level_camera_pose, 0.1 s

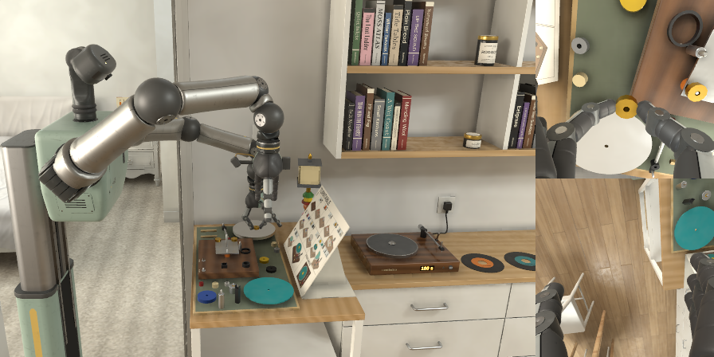R 7 501 1278, 0 100 0, -3 0 100, 126, tips 0 -75 145, 23 74 147, 0 74 147, -23 74 147. L -28 842 1921, 1 100 0, -96 1 -28, 19, tips 0 21 145, 23 -90 139, 0 -16 146, -23 -90 139. Base. Camera 954, 1 32 95, 100 -2 0
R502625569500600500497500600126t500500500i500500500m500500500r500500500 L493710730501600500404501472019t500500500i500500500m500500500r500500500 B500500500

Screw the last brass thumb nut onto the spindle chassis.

R502625570 L489710726501600500400501503004t500495499i500504502m500508498r500501500
